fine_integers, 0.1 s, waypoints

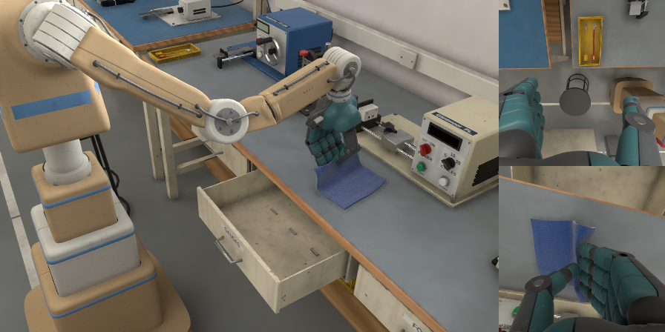R 641 -394 221, 5 0 -100, -20 98 -1, 0, tips 0 -17 179, 43 5 183, 14 5 183, -14 5 183, -43 5 183. L 473 701 461, 3 0 -100, 0 -100 0, 156, tips 0 97 180, 43 -93 183, 14 -93 183, -14 -93 183, -43 -93 183. Camera -115 -1193 942, 42 70 -58, 86 -52 0
64051,-39414,22124,-3039,30744,-113,0,0,-1654,17916,4273,540,18302,1424,546,18305,-1424,545,18305,-4273,535,18300,47309,70067,46134,-31404,39,-473,15640,0,9662,18023,4273,-9338,18343,1424,-9338,18343,-1424,-9338,18343,-4273,-9338,18343

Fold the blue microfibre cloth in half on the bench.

64682,-42165,23337,-3029,30761,-65,0,0,737,16767,4273,-400,17860,1424,-398,17861,-1424,-398,17861,-4273,-402,17859,47349,70140,46098,-31393,30,-469,15640,0,9662,18023,4273,-9340,18342,1424,-9340,18342,-1425,-9340,18342,-4273,-9340,18342
